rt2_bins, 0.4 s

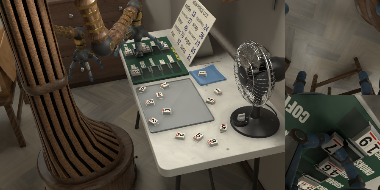R 460 99 779, 0 0 -100, 24 97 0, 22, tips 0 -21 178, 138 0 161, 0 21 178, -139 0 161. L 198 419 567, 0 0 -100, 0 -100 0, 195, tips 0 110 179, 110 0 179, 0 -110 179, -110 0 179. Base. Camera -242 -1572 1774, 31 75 -58, 90 -44 -8

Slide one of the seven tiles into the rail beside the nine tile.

0 128 128 126 128 128 128 246 128 126 129 128 128 128 128 130 129 128 128 128 128 128 128 128 128 128 0 128 128 128 128 128 128 128 128 128 128 128 128 128 128 128
